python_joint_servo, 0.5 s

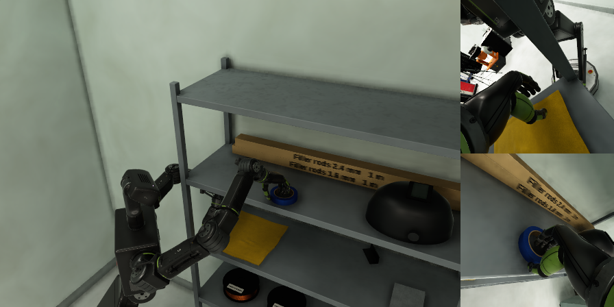R joints 128 18 -91 61 -83 76 -156, 587 -57 411, 16 1 -99, 92 37 15, 42, tips 15 18 124, 21 76 126, 4 75 125, -13 76 121, -27 78 109. L joints 90 59 -90 109 -53 85 93, 348 197 64, 3 -3 -100, 71 70 0, 42, tips 15 -18 124, 21 -75 125, 4 -76 125, -12 -76 122, -27 -78 109. Torso joints 422. Camera 119 -1385 1371, 19 86 -48, 97 -23 -4
right.servo_j([2.243, 0.311, -1.590, 1.061, -1.457, 1.327, -2.718])
right.gripper.move(0.042)
right.move_thumb(0.015, 0.018, 0.124)
right.move_index(0.021, 0.076, 0.126)
right.move_middle(0.004, 0.075, 0.125)
right.move_ring(-0.013, 0.076, 0.121)
right.move_little(-0.027, 0.078, 0.109)
left.servo_j([1.567, 1.021, -1.564, 1.906, -0.933, 1.482, 1.619])
left.gripper.move(0.042)
left.move_thumb(0.015, -0.018, 0.124)
left.move_index(0.021, -0.075, 0.125)
left.move_middle(0.004, -0.076, 0.125)
left.move_ring(-0.012, -0.076, 0.122)
left.move_little(-0.027, -0.078, 0.109)
torso.move(0.422)

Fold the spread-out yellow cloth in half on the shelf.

right.servo_j([2.333, 0.415, -1.547, 1.160, -1.417, 1.430, -2.708])
right.gripper.move(0.043)
right.move_middle(0.004, 0.076, 0.126)
left.servo_j([1.568, 1.020, -1.563, 1.908, -0.933, 1.481, 1.623])
left.move_index(0.021, -0.075, 0.126)
